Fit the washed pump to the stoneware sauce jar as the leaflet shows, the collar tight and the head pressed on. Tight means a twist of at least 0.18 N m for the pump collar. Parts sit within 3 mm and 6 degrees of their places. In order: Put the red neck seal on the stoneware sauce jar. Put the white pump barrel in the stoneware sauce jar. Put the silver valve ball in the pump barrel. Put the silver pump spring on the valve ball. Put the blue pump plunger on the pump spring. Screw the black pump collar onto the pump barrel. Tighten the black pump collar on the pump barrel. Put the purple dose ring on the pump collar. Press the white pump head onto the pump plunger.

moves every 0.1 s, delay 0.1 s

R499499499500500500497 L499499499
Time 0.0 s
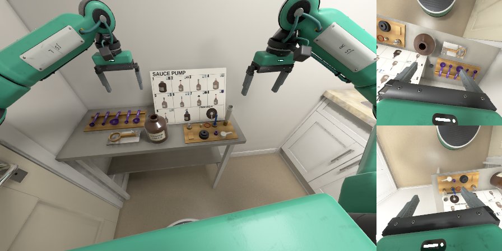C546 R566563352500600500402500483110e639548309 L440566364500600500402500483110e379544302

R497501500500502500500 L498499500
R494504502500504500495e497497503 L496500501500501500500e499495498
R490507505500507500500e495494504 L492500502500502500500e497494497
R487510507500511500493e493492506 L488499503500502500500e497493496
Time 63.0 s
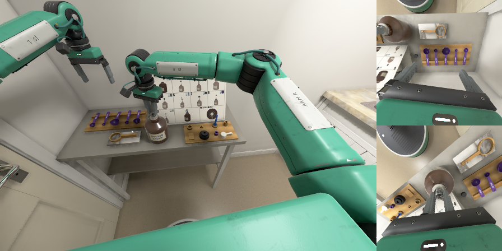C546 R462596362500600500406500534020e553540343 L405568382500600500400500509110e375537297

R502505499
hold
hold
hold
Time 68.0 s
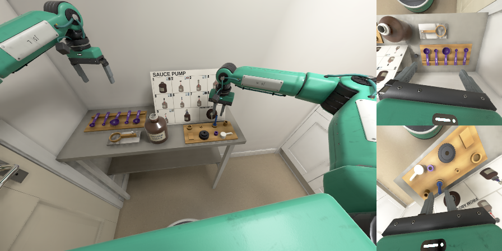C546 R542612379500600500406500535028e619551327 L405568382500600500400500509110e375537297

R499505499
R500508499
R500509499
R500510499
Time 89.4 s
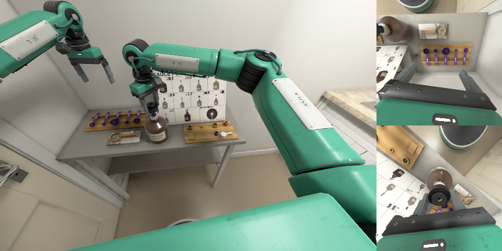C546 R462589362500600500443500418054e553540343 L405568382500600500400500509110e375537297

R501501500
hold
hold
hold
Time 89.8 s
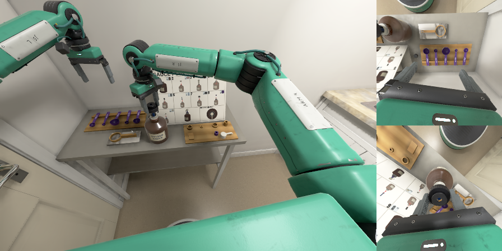C546 R462589362500600500443500418054e553541343 L405568382500600500400500509110e375537297

R501500499
R501501499
R502502499
R502502499
R501502499
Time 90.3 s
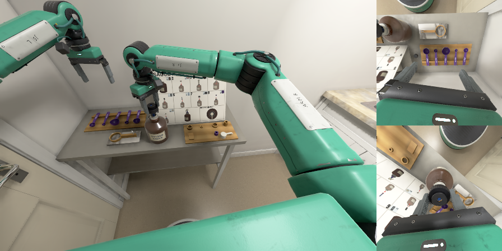C546 R462590362500600500443500418054e553541343 L405568382500600500400500509110e375537297

R501502498
R501502499
R501504499
R501505499
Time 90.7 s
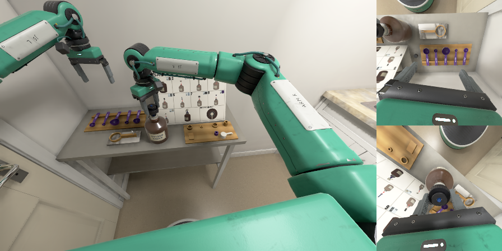C546 R462592362500600500443500418054e553542343 L405568382500600500400500509110e375537297

R501505499
R501505499
R501505498
R501504498
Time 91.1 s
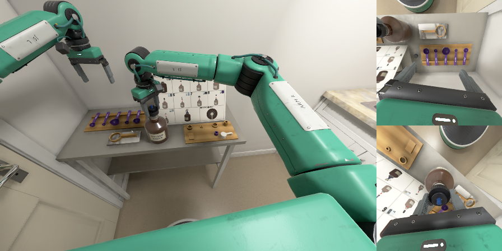C546 R462594362500600500443500418054e553543344 L405568382500600500400500509110e375537297

R501504499
R501505500
R502505500
R502505499
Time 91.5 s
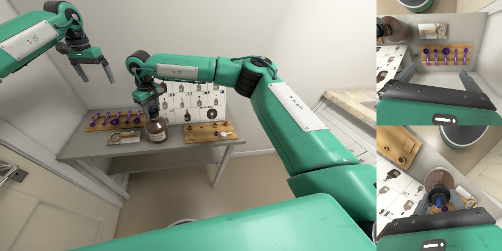C546 R462597362500600500443500418054e553545344 L405568382500600500400500509110e375537297

R502505499
R502503499
R501501499
R501501499
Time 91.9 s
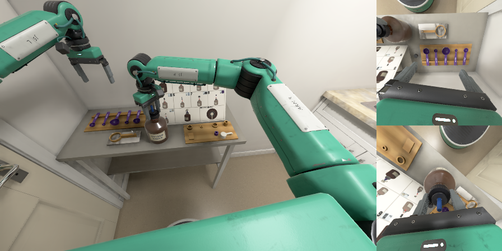C546 R462599362500600500443500418054e553546344 L405568382500600500400500509110e375537297

hold
R502500498
R501500498
R501501499
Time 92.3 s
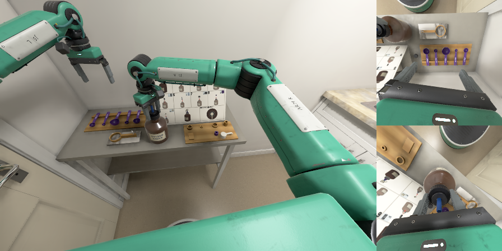C546 R462600362500600500443500418054e554546344 L405568382500600500400500509110e375537297

R501501499
R502501499
R502501499
R501501499
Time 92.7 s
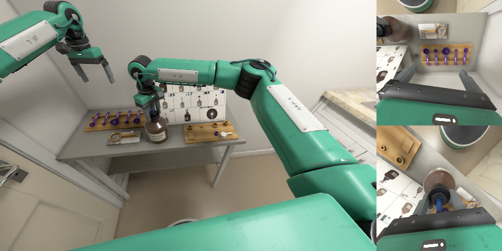C546 R462601362500600500443500418054e554547344 L405568382500600500400500509110e375537297

R501501499
hold
R501500499
R501501500
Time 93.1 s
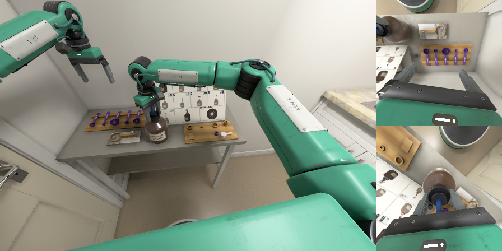C546 R462601362500600500443500418054e554547344 L405568382500600500400500509110e375537297

hold
R501499499
hold
hold
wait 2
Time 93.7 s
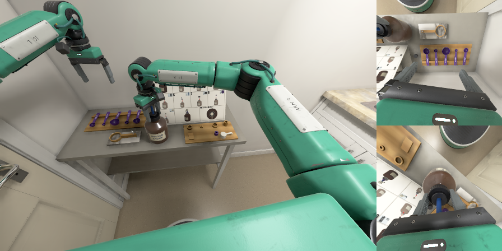C546 R462602362500600500443500418054e553547344 L405568382500600500400500509110e375537297

hold
R501499500
R501499500500507501500
R501500500500517501500
R501501500500528500500
R501502500500539500500
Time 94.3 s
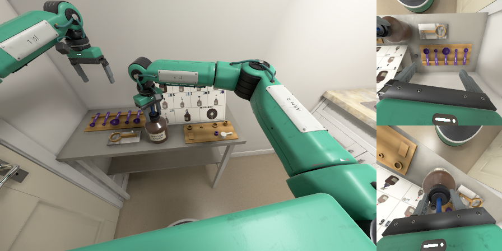C546 R462602362500600500429500429054e553547344 L405568382500600500400500509110e375537297

R501502500500545501500
R501502500500546500500
R501501500500547500500
R501501500500547501500
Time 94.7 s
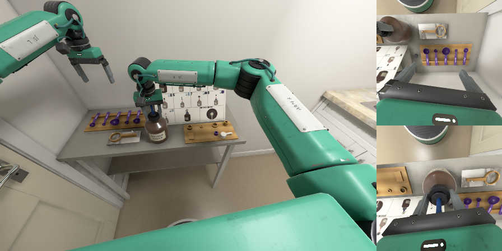C546 R462602362500600500401500488054e553546344 L405568382500600500400500509110e375537297

R501501500500546500500
R501502500500546500500
R501501500501547500500
R501501500501547500500
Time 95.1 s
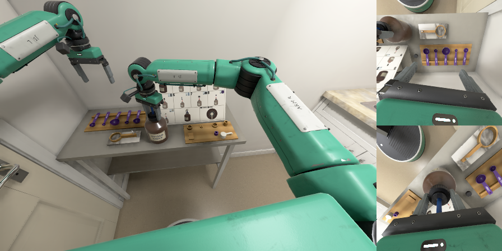C546 R461602362500600500416500554054e553545344 L405568382500600500400500509110e375537297

R501501500500539500500
R501501500500530500500
R501501500501518500500
hold
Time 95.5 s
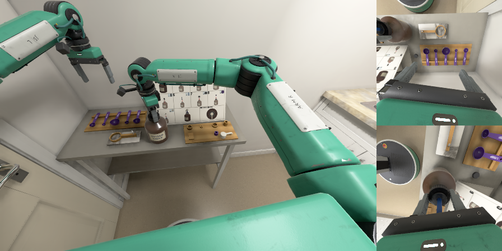C546 R461602362500600500455500589054e553544344 L405568382500600500400500509110e375537297

R501501500500502500500
hold
hold
R502501500500507500500
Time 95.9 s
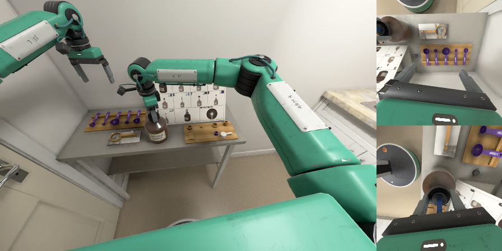C546 R461602362501600500457500591054e553544344 L405568382500600500400500509110e375537297

R502501500500517500500
R502501500500529500500
R502501500501539500500
R502501500501544500500
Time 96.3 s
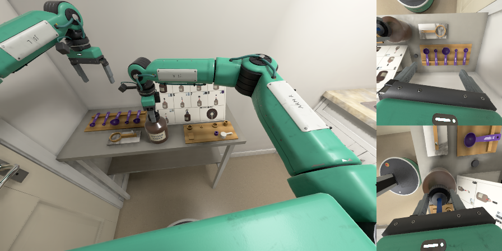C546 R462602362500600500488500599054e553543344 L405568382500600500400500509110e375537297

R502501500500547500500
R502502500500546500500
R502501500501546500500
R502501499501547500500
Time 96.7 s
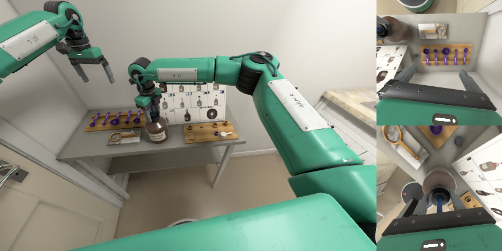C546 R462602362500600500554500584054e553542344 L405568382500600500400500509110e375537297

R502501499500547500500
R502501499500546500500
R502501499500546500500
R502501499500547500500
